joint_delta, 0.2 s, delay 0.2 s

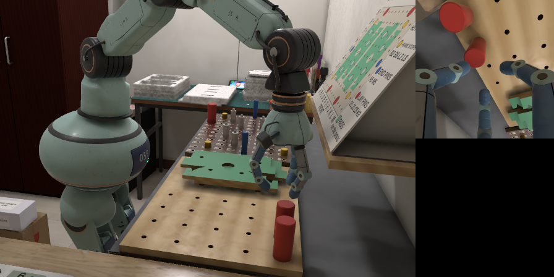R joints 37 49 62 4 63 -164, 528 -383 1001, 4 0 -100, -59 81 -2, 48, tips 0 -32 147, 27 16 146, -28 16 147. Torso joints 320. Base. Camera 500 -1054 1311, -17 93 -32, 98 19 3

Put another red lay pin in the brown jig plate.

R511546428499523492499t500501500i500500500m499500500
